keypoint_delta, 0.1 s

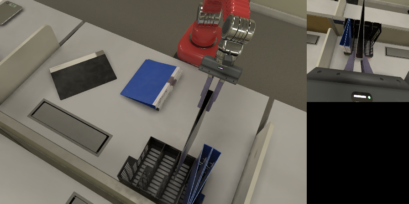R 182 731 427, -26 83 -49, -88 0 48, 21. Camera 1171, 0 86 52, 100 0 0

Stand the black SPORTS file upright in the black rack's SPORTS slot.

R477504450482500507518500487
